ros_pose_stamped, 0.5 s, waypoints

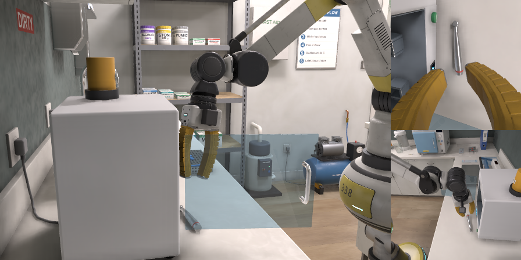R 667 84 110, 17 19 -97, -94 -28 -22, 29. Camera 836 857 399, -21 -95 -22, -98 22 0
pose: {position: {x: 0.6670, y: 0.0836, z: 0.1105}, orientation: {x: -0.799, y: 0.587, z: -0.011, w: 0.128}}
gripper: {position: 0.0290}

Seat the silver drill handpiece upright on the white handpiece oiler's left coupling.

pose: {position: {x: 0.6725, y: 0.0784, z: 0.0850}, orientation: {x: -0.760, y: 0.632, z: 0.061, w: 0.139}}
gripper: {position: 0.0282}
